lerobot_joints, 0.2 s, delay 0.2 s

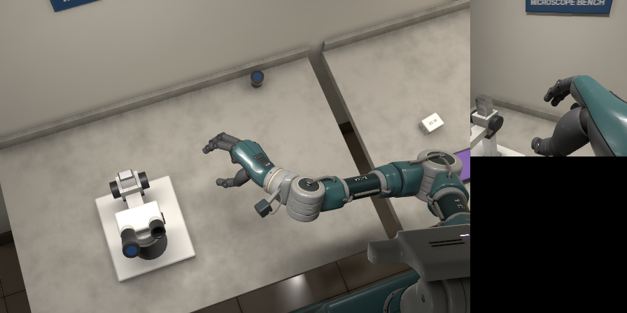R joints 46 23 -73 122 -7 -65 97, 484 162 1087, 33 63 -70, 90 0 43, 60, tips 15 10 124, 24 84 125, 7 85 125, -10 41 66, -21 39 59. Torso joints 807. Base. Camera 50 321 2373, 32 -15 -94, -35 -94 3
{"j1.pos": 46.2, "j2.pos": 22.6, "j3.pos": -73.5, "j4.pos": 121.7, "j5.pos": -7.1, "j6.pos": -64.8, "j7.pos": 97.1, "grip.pos": 62, "thumb_x.pos": 14.6, "thumb_y.pos": 9.6, "thumb_z.pos": 124.4, "index_x.pos": 23.9, "index_y.pos": 84.0, "index_z.pos": 125.3, "middle_x.pos": 6.7, "middle_y.pos": 84.6, "middle_z.pos": 125.2, "ring_x.pos": -10.0, "ring_y.pos": 40.6, "ring_z.pos": 66.0, "little_x.pos": -21.1, "little_y.pos": 39.3, "little_z.pos": 59.5, "t1.pos": 807.2, "forward.pos": 0.0, "left.pos": 0.0, "turn_left.pos": 0.0}

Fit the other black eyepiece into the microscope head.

{"j1.pos": 39.4, "j2.pos": 27.7, "j3.pos": -67.1, "j4.pos": 115.5, "j5.pos": -10.7, "j6.pos": -62.5, "j7.pos": 106.3, "grip.pos": 63, "thumb_x.pos": 14.7, "thumb_y.pos": 9.7, "thumb_z.pos": 124.4, "index_x.pos": 23.9, "index_y.pos": 84.2, "index_z.pos": 125.3, "middle_x.pos": 6.6, "middle_y.pos": 84.2, "middle_z.pos": 125.2, "ring_x.pos": -10.1, "ring_y.pos": 40.6, "ring_z.pos": 66.0, "little_x.pos": -21.5, "little_y.pos": 39.2, "little_z.pos": 59.0, "t1.pos": 808.2, "forward.pos": 0.0, "left.pos": 0.0, "turn_left.pos": 0.0}
